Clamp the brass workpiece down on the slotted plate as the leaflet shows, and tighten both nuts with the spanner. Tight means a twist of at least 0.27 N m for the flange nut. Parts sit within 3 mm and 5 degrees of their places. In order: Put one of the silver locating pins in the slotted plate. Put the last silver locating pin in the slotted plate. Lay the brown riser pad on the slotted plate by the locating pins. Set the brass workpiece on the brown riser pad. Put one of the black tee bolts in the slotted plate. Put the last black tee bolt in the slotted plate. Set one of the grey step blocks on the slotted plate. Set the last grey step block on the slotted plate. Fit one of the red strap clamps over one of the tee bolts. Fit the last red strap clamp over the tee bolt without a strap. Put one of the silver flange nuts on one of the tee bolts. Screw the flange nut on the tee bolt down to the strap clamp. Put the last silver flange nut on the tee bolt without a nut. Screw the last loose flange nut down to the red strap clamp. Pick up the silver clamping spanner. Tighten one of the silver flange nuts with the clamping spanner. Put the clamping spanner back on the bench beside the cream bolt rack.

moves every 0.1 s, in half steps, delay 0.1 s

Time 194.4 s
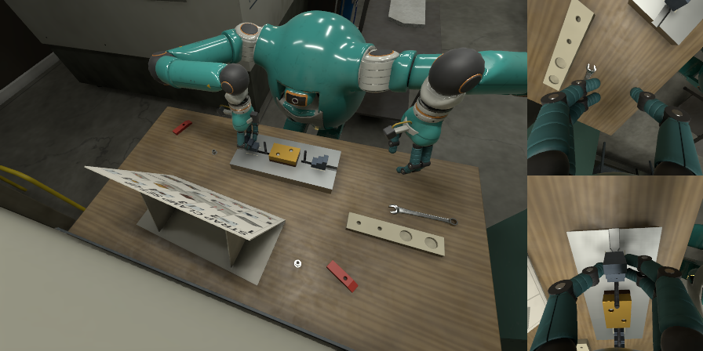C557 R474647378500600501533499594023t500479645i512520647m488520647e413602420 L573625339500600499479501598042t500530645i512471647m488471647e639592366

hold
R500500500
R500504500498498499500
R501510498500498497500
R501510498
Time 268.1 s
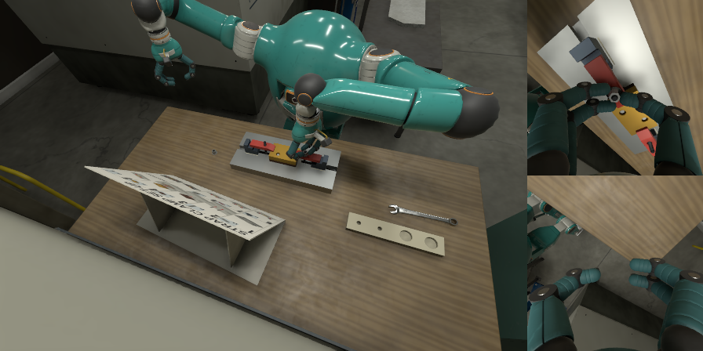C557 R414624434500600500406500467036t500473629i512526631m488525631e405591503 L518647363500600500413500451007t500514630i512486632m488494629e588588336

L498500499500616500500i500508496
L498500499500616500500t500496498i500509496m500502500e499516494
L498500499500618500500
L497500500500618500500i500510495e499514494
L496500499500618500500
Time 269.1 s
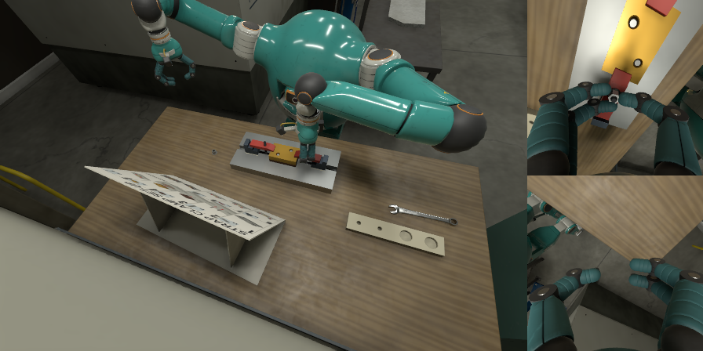C557 R414624434500600500406500467036t500473629i512526631m488525631e405591503 L519647363500600499510501600004t500513629i512487632m488496629e586596333

L496500499500618500500
L496500499500618500500
L496498499501618498500e493514497
L498498499501618498500
L498500499500616500500
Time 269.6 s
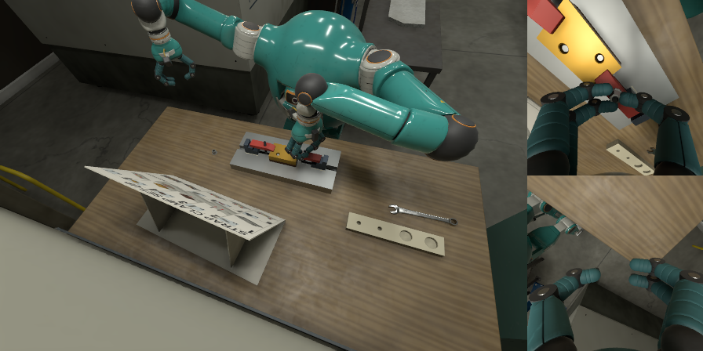C557 R414624434500600500406500467036t500473629i512526631m488525631e405591503 L518647363500600500593500537004t500513629i512489631m488497629e586601332

L498500499500586500500
L498500499500540500500
L497500500500510500500
hold
Lt500495498i500506496m500501499
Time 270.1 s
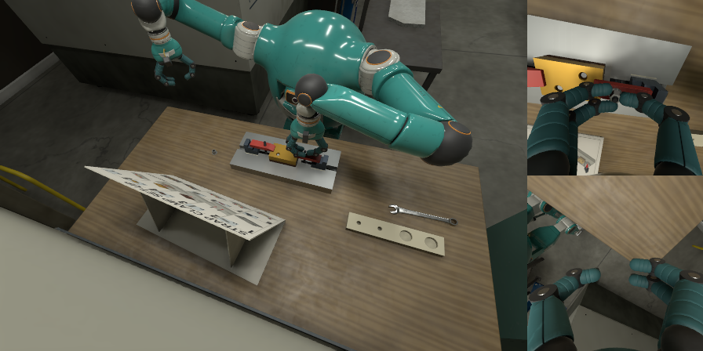C557 R414624434500600500406500467036t500473629i512526631m488525631e405591503 L518647363500600500597500477004t500514630i512488631m488497629e585604331

Lt500498499i500503498
Lt500501500i500499500m500499500
Lt500502500i500498500m500498500
Lt500503500i500497500m500497500
Lt500504500i500496500m500496500
L500500500t500504500i500496500m500489501
Lt500503500m500489502
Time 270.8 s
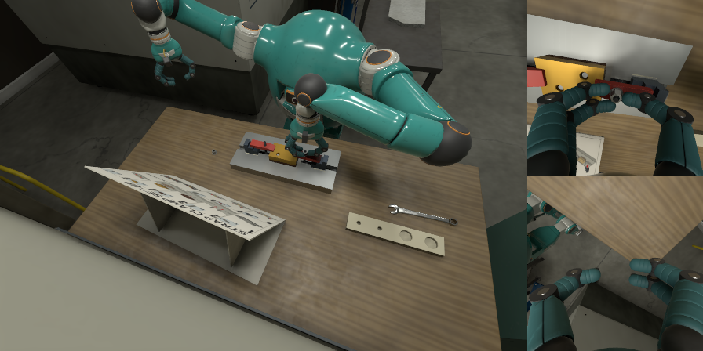C557 R414625434500600500406500467036t500473629i512526631m488525631e405591503 L518647363500600500597500477012t500518630i512485631m488493629e585604331

Lt500499500
Lm500497501
Li500500499
L500500500500472500500e503488503
L499500502500426500500
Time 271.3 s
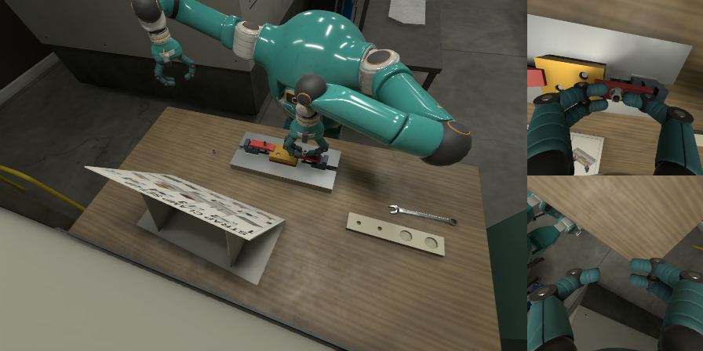C557 R414624434500600500406500467036t500473629i512526631m488525631e405591503 L518647363500600500598500479018t500518630i512483631m488484631e585604331

L499500502500396500500
L500500500500388500500e506482502
L500500500500388500500
L500500500500388500500
L499500502500388500500e505482504
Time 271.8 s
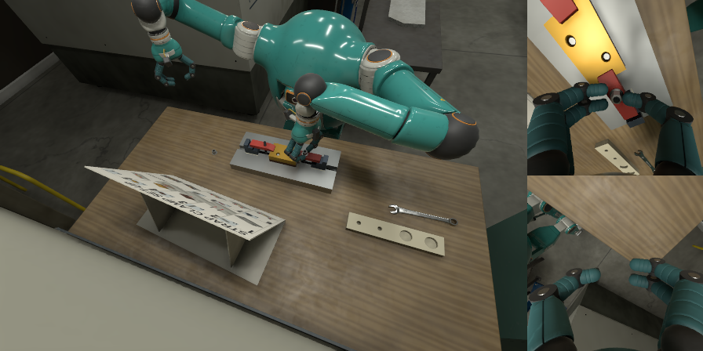C557 R414625434500600500406500467036t500473629i512526631m488525631e405591503 L518647363500600500573500568017t500518630i512483630m488484631e586599332

L499500502500388500500
L500500500500386500500
L498500499500388503500t500499500i500501500m500501500e506484505
L500500500502416501500t500495500i500505500m500505500
L500500500500460500500
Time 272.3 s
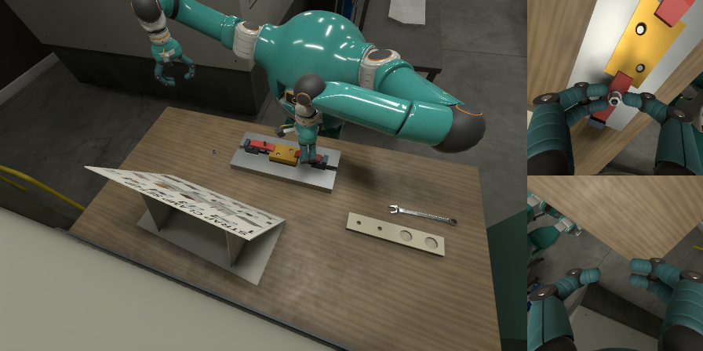C557 R414624434500600500406500467036t500473629i512526631m488525631e405591503 L518647363499600500480500598016t500517630i512484630m488484631e586595333

Lt500496500i500505500m500505500
Lt500499500i500505500m500505500
Lt500502499i500505500m500499500
Li500505500m500499500
L500502500500530500500i500505500
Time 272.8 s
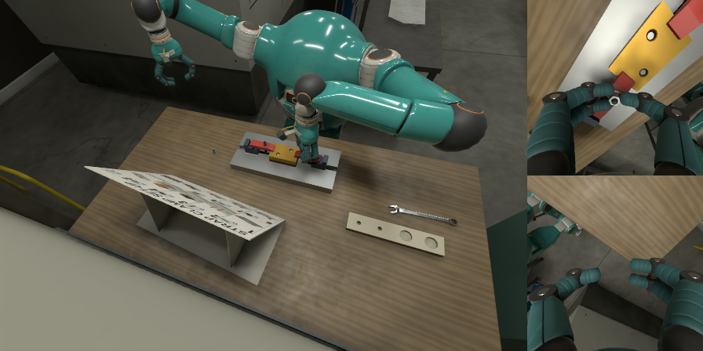C557 R414625434500600500406500467036t500473629i512526631m488525631e405591503 L518647363500600500471500596008t500515630i512491631m488488631e586594334

L500502500500574500500t500498499i500500499m500502499
L500500500500604500500t500495499i500500499m500504499e500510497
L501500498500612500500t500494498i500501498m500505498
L501500498498612499500
L498500499500612500500t500494497i500502499m500505498
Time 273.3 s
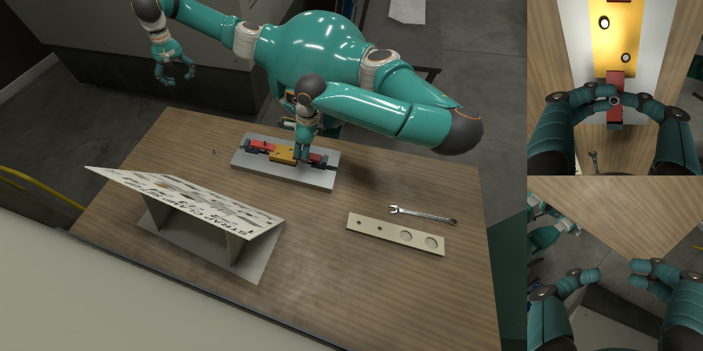C557 R414624434500600500406500467036t500473629i512526631m488525631e405591503 L518647363500600500546500589005t500514629i512494629m488490630e586597333

L497498497500614500500t500494497i500502499e495514496
L496500499500614500500m500503499
L496500499500612500500
L496500499500612500500e493516497
L496500499499584502500
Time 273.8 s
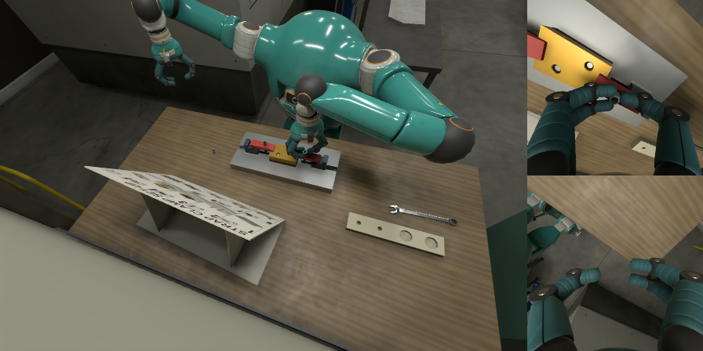C557 R414624434500600500406500467036t500473629i512526631m488525631e405591503 L519647363500600500600500504004t500514630i512494629m488491630e585602332

L494500498499540502500
hold
hold
L498500499500500500500
hold
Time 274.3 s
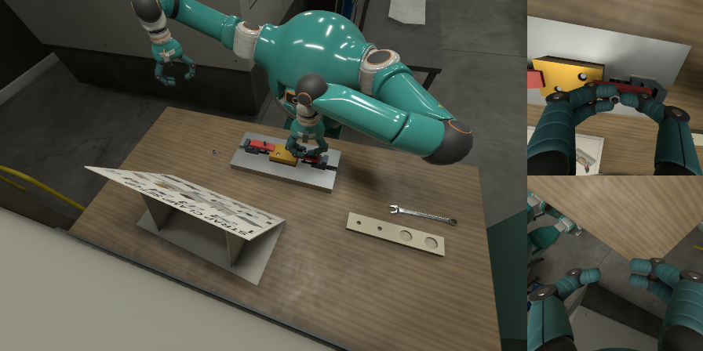C557 R414624434500600500406500467036t500473629i512526631m488525631e405591503 L519647363500600500597500476004t500514630i512494629m488492630e585603332

hold
hold
hold
L500500500500500500500
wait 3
Lt500496497i500501500m500501499
L497498500500498500500t500499499m500501500
L494498501t500501500i500499500m500499500
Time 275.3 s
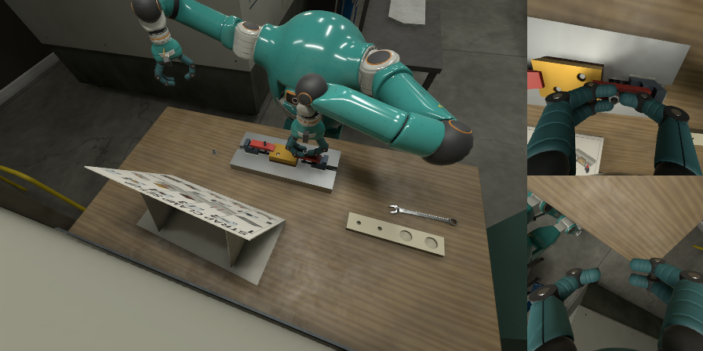C557 R414624434500600500406500467036t500473629i512526631m488525631e405591503 L519647363500600500597500476004t500513630i512494629m488491630e585603332

L494498501t500503500i500497500m500497500
Lt500503500i500496500m500496500
Lt500505500i500492500m500494500
Lt500507499i500490500m500492500
Lt500505499i500492501
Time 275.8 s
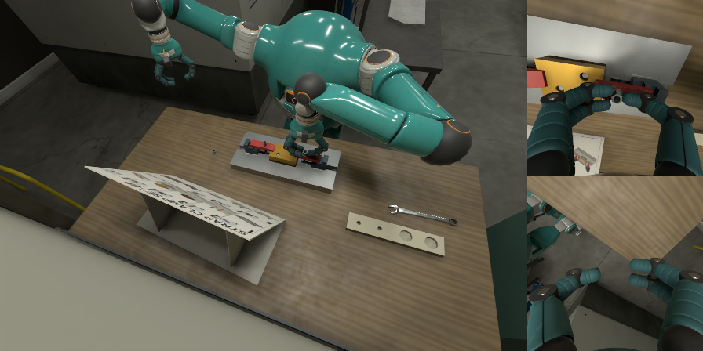C557 R414624434500600500406500467036t500473629i512526631m488525631e405591503 L518647363500600500597500477015t500519630i512488629m488486630e584603332

Lt500500499i500495501
Lt500498500
hold
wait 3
R501482498500496500500t500501500m500499500 L503480503
R502466494500492500500t500503499i500498499m500498499 L503456503500498500500
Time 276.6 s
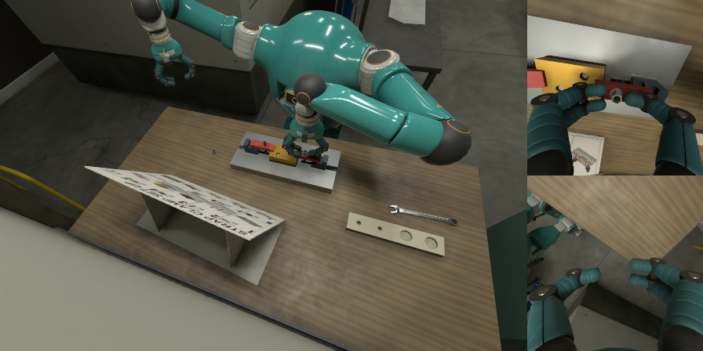C557 R414624434500600500406500467036t500473629i512526631m488525631e405591503 L518647363500600500597500477022t500520630i512482630m488481630e584603332

R508474483500478500500t500503500i500497500m500498500 L503440500500492500500
R514492470500462500500t500502500i500498500m500498500 L505436497500482500500
R518510458500448500500t500503499i500497499m500497499 L518432491500466500500
R521520452500440500500t500499500i500499500m500499500 L533434485502454501500e539460516
R522526451500438500500t500502499i500497499m500497499 L556452476502446501500e569466523
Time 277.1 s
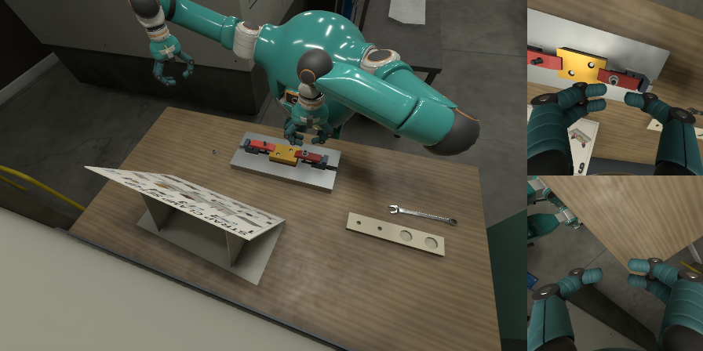C557 R417621428500600500418500443030t500476629i512523630m488523630e402589496 L520632362500600499600500491022t500520630i512482630m488481630e585596333

R522526451500440500500t500499501i500500501m500501501 L575474468500440500500
R523528452500440500500 L583494467500438500500
R525528450498438499500 L585504468501440498500
R525528453498438499500 L587504465501440498500
R522528456498438499500 L590502462500440500500
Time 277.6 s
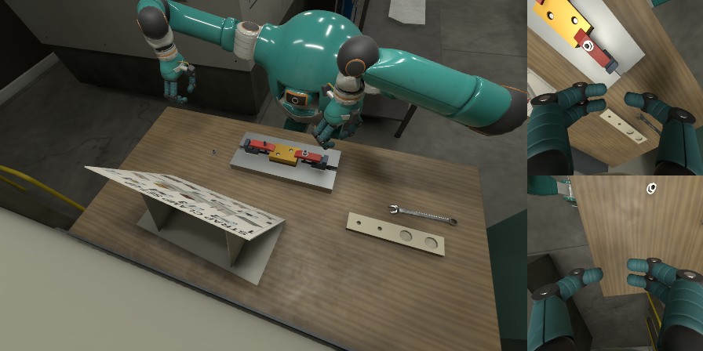C557 R423628414500600501463501407030t500476629i512523631m488523631e399589482 L539625354499600500590501544022t500520630i512482630m488481630e609591341

R522528456500438500500e497500453 L591498461500440500500
R523528452500440500500 L589496464500440497500
R525526450499440502500 L583500467500444497500
R526528452498438499500 L574502470500450500500
R527528455498438499500 L561502475500460500500
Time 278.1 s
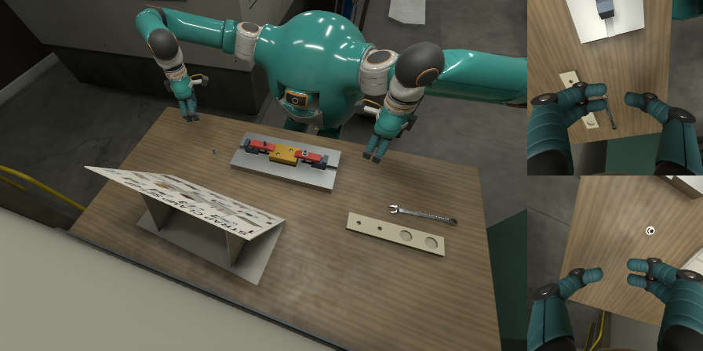C557 R429635402500600501519501402030t500476630i512523631m488523631e398590468 L563625345500600500553500585022t500520630i512482630m488481630e632591359

R524530455498438499500 L546498481500470500500
R522530454500440500500 L526498487498484499500
R524534455500440500500 L507498495498494499500
R522538456497438500500e508514452
R517540463497440500500 L500500500
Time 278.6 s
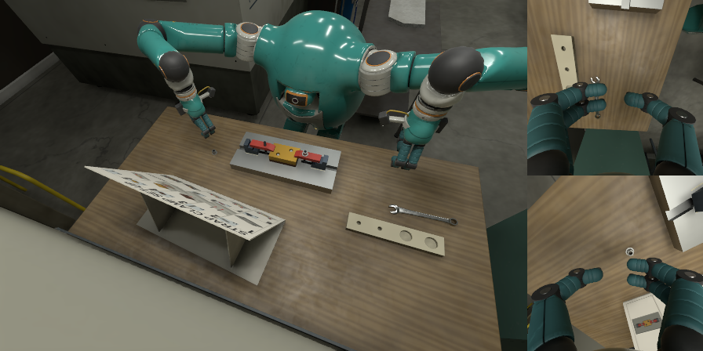C557 R436644389500600501570500428030t500476630i512523631m488523631e399595453 L573625340500600500532500595022t500520630i512482630m488481630e639590368

R512540476500446500500
R507540488500456500500
R503534497500472500500
R500528500500488500500
R500516500
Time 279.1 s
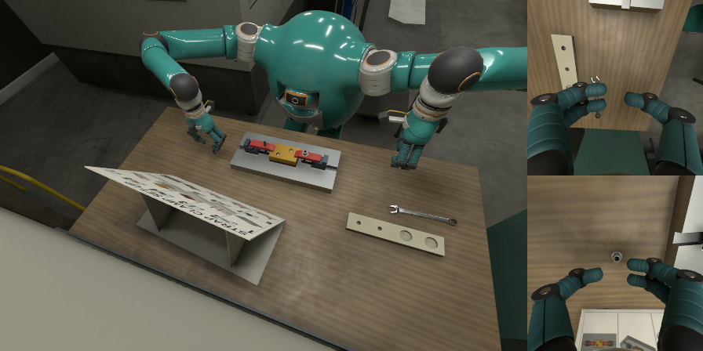C557 R439654383500600501594500465030t500476630i512523631m488523631e399600446 L573625340500600500532501595022t500520630i512482630m488481630e639589368

hold
hold
hold
R500506500498488499500
R500512500498476499500
R498516499500470500500
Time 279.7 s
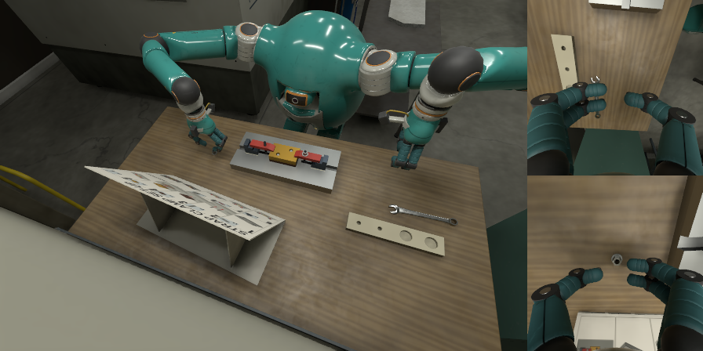C557 R439657383501600500595500469030t500476630i512523631m488523631e399601446 L573625340500600500532501595022t500520630i512482630m488481630e639589368

R500516497500470500500
R501516498500470500500
R501516498500472500500
R501518498500478500500
R500518497500486500500e499500502
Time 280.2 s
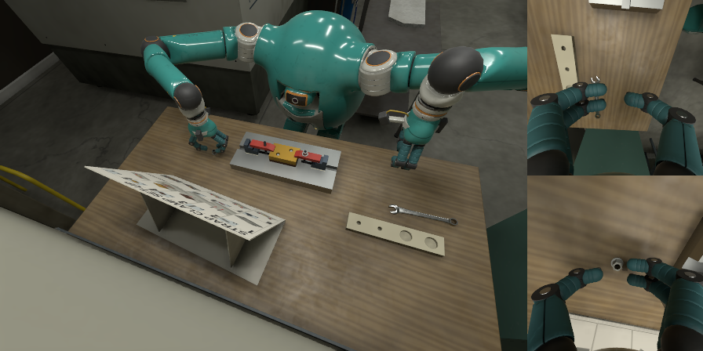C557 R439661383501600501600499497030t500476630i512523631m488523631e399604446 L573625340500600500532501595022t500520630i512482630m488481630e639589368

R500516500 Le500504497
R500512500499498502500
R499510502
hold
hold
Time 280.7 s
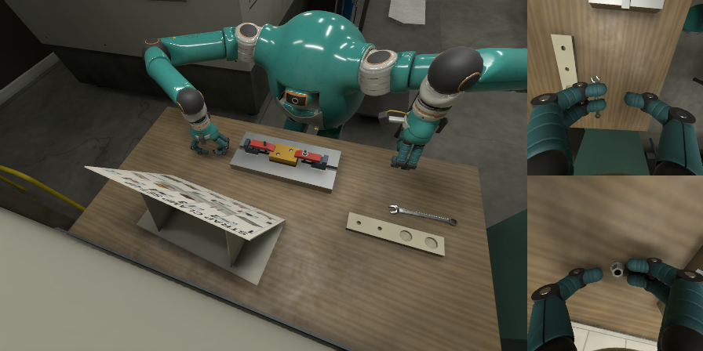C557 R439665383500600500600500503030t500476630i512523631m488523631e399605446 L573625340500600500532501595022t500520630i512482630m488481630e639590367

Rt500505500i500496500m500495500
Ri500495500
Rt500505500i500495500m500495500
Rt500503500i500495500m500495500
Rt500502500i500495500m500495500
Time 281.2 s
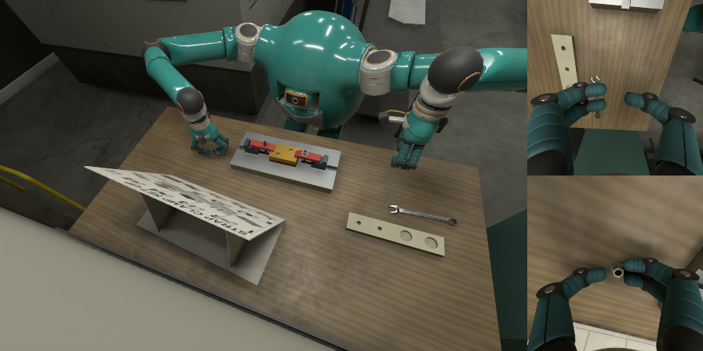C557 R439665383500600500600500503020t500481630i512518631m488518631e399605446 L573625340500600500532501595022t500520630i512482630m488481630e639590367

Rt500502500i500495500m500495500
Rt500503500i500495500m500495500
Rt500504500i500495500m500495500
Rt500504500i500495500m500495500
Rt500504500i500495500m500494500
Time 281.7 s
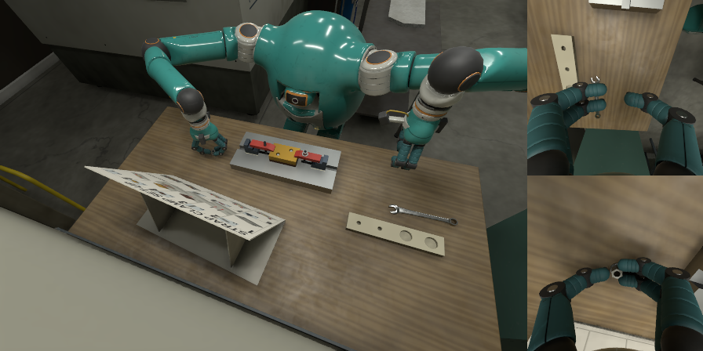C557 R439665383500600500600500503009t500485630i512511631m488511631e399605446 L573625340500600500532501595022t500520630i512482630m488481630e639590367

Rt500504500i500495500m500494500
Rt500500499i500499499m500499499
Rt500502498i500499498m500499498
Rt500503497i500498498m500498497
hold
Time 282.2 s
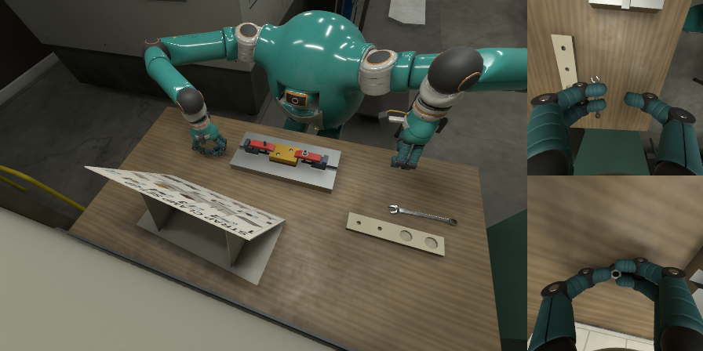C557 R439665383500600500600500503004t500487629i512508630m488508631e399605446 L573625340500600500532501595022t500520630i512482630m488481630e639590367

Rt500504499i500497499m500497499
Rt500503499
hold
hold
R500476500
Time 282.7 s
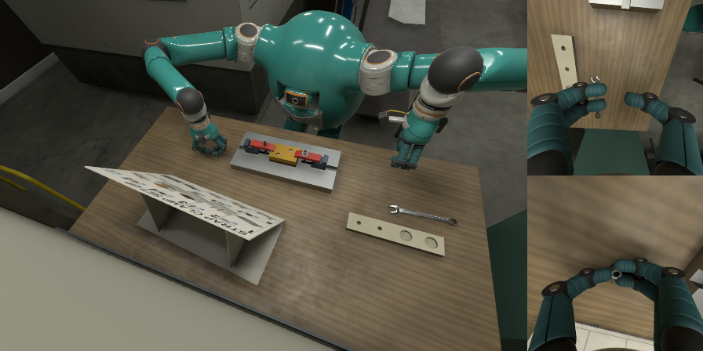C557 R439665383500600500600500503002t500488629i512508630m488507631e399605446 L573625340500600500532501595022t500520630i512482630m488481630e639590367

R500452500500498500500
R502440501500492500500
R502442501500482500500
R503442503501464498500
R507438501501446498500e507476495
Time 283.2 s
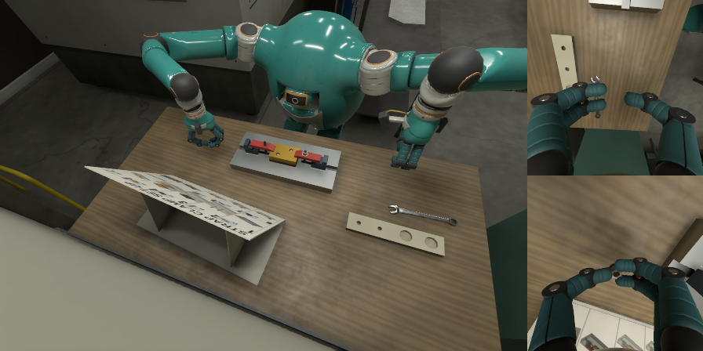C557 R439652383500600500599500513002t500488629i512508630m488507631e399601446 L573625340500600500532501595022t500520630i512482630m488481630e639590367

R521430496500430500500e513468484
R538426492499418502500
R564446488500412500500
R582472484500410500500
R591490483500410500500
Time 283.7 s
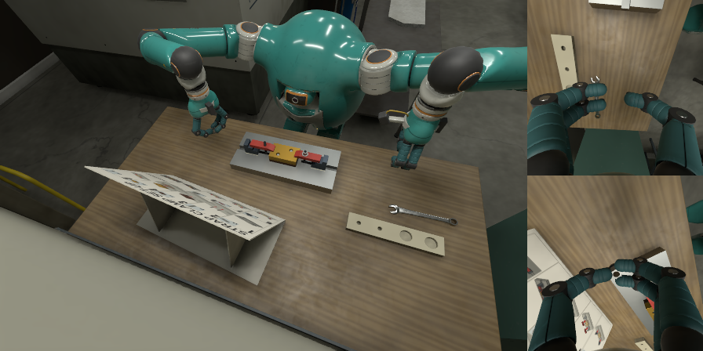C557 R450636381500600500566500575002t500488629i512507630m488507631e403594440 L573625340500600500532501595022t500520630i512482630m488481630e639589368

R592498485500412500500e542500429
R595500484500412500500e545498431
R595500484500412500500e549484439
R592500485498416499500e554482443
R585506487501422498500e553496445
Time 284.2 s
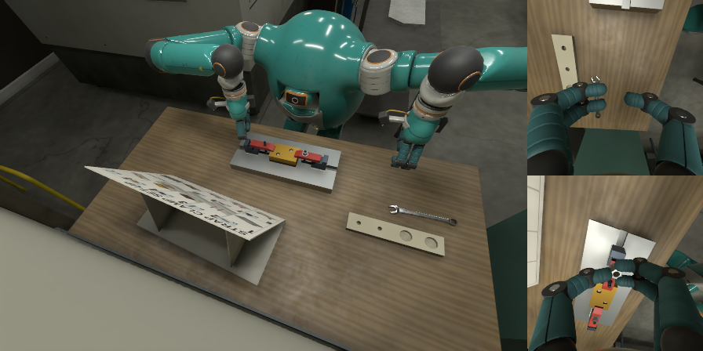C557 R475635377500600500489500599002t500488629i512507630m488507631e415593421 L573625340500600499532501595022t500520630i512482630m488481630e639589368

R567510490501434498500e541508456
R546510491498452499500
R526520493498472499500
R514522496498488499500
R506518499
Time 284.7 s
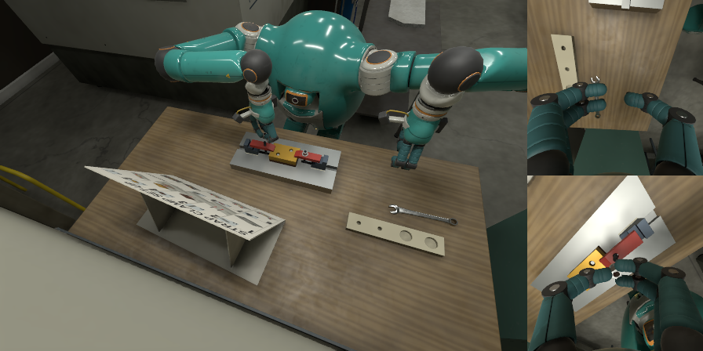C557 R489638375500600500446500584002t500488629i512507630m488507631e425594410 L573625340500600500532501595022t500520630i512482630m488481630e639590367

hold
R500500500500500500500
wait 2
R498502499502500501500
R496506499
R496508499503500503500
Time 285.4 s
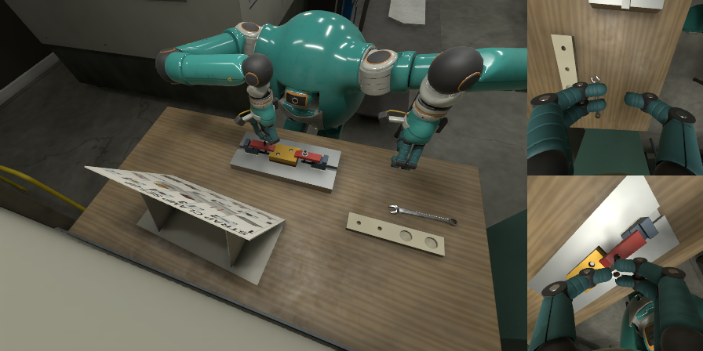C557 R489640374500600501446500584002t500488629i512507630m488507631e425596410 L573625340500600500532501595022t500520630i512482630m488481630e639590368

R493510499503500503500
R496510499502500504500t500502500i500497498m500496498
R496510499502500504500
R500508500503500503500
R500510500
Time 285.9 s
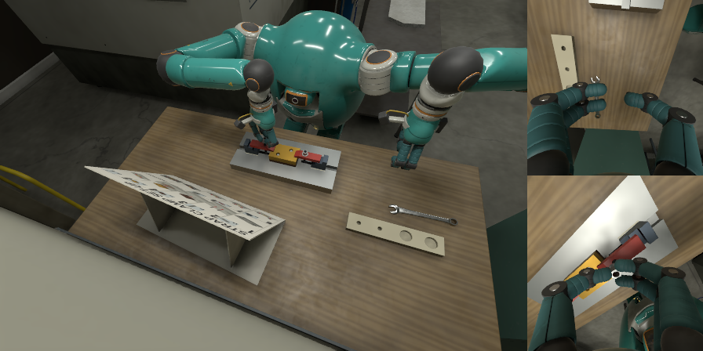C557 R488642374497600503446496584002t500487630i512507630m488507631e426597409 L573625340500600500532501595022t500520630i512482630m488481630e639590368

R498510499t500503498i500497499m500497498
R498510499
R500508500
R500508500
hold
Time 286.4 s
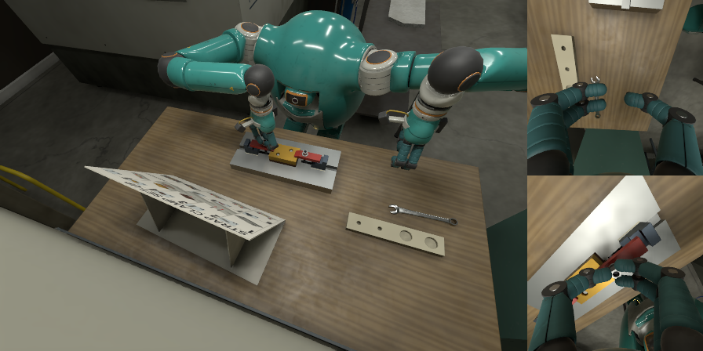C557 R488645374497600504446495584002t500488629i512507631m488507631e426598409 L573625340500600500532501595022t500520630i512482630m488481630e639590368

R500502500
hold
hold
R500500500500546500500t500504498i500496498m500496498
R500500500500592500500t500505498e497482507
R498502499500610500500m500495497
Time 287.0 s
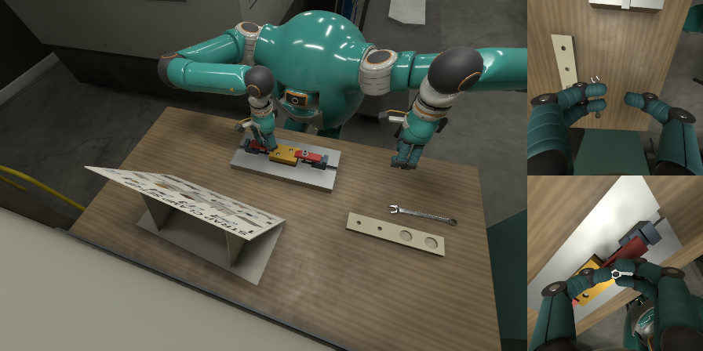C557 R488646374497600504457495590002t500488629i512507631m488507631e425598409 L573625340500600500532501595022t500520630i512482630m488481630e639590368

R498502499500612500500
R498502499500612500500e493484512
R499502502499612502500
R499502502499612502500
R500500500500612500500e494478513
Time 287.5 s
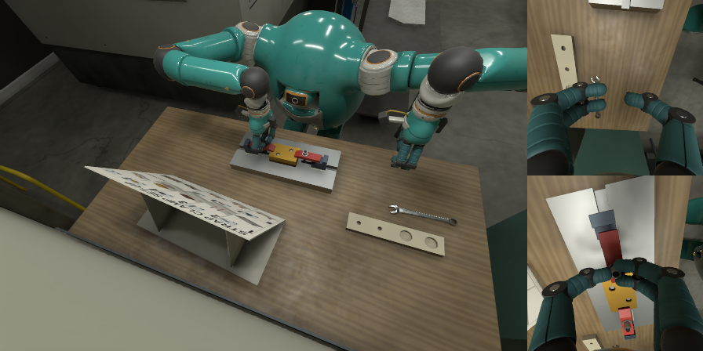C557 R488646374501600504555496583002t500488629i512507631m488507631e424593412 L573625340500600500532500595022t500520630i512482630m488481630e639590368

R500500500500612500500
R499502502499612502500
R499502502500612503500e502474510
R500502500502612501500
R500502500500612500500e505472509
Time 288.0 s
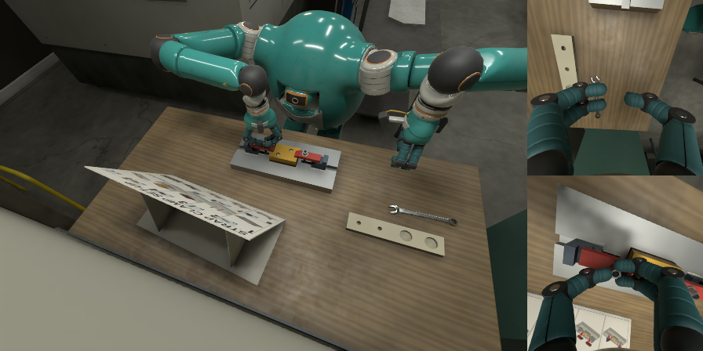C557 R487646374503600501600497494002t500488629i512507631m488507631e423587415 L573625340500600500532501595022t500520630i512482630m488481630e639590368

R499502502502612501500
R500502500502612501500
R500502500502612501500e511474506
R502502501502612501500
R502502501502612501500e516470505
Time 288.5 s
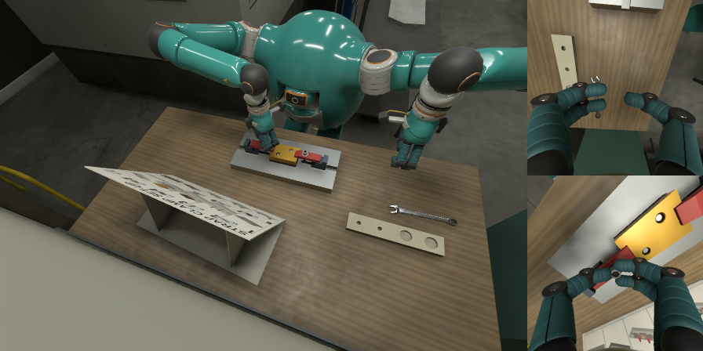C557 R487646374502600499546498411002t500488630i512507630m488507631e425580417 L573625340500600500532500595022t500520630i512482630m488481630e639590368

R502502501502612501500
R502502501502612501500
R502502501501612498500e516474505
R502502501501612498500
R500502500501612498500e519470508
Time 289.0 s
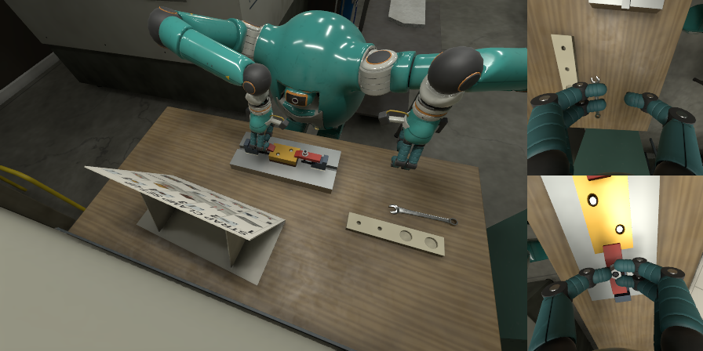C557 R488646374500600499446499416002t500488630i512507630m488507631e429573418 L573625340500600500532501595022t500520630i512482630m488481630e639590367

R501502498503612500500
R501502498503612500500
R500500500501604498500e518472509
R500500500500566500500
Ri500495497m500495498
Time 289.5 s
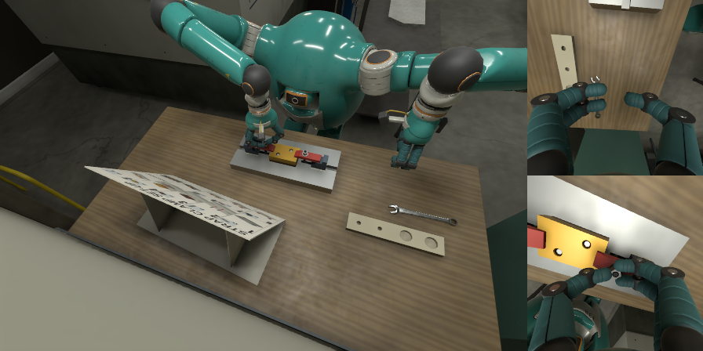C557 R488646374500600501400500501002t500488630i512507630m488507631e434565421 L573625340500600500532501595022t500520630i512482630m488481630e639590368

hold
Rt500504498i500496498m500496498
Rt500503499i500497499m500497499
Rt500501500i500499500m500499500
Rt500499500i500501500m500501500
R500502500t500498500i500502500m500502500
Rt500497500i500504500m500504500
Rt500496500i500505500m500505500
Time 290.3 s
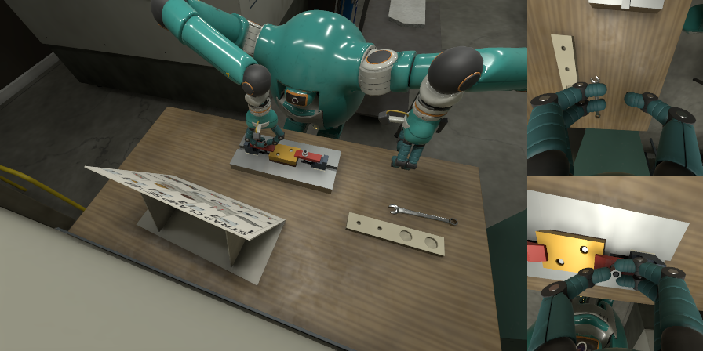C557 R488646374500600500401500512005t500486630i512508631m488508631e434564421 L573625340500600500532501595022t500520630i512482630m488481630e639590368

Rt500494500i500509500m500508500
Rt500498500i500506500m500506500
hold
hold
R500500500500494500500
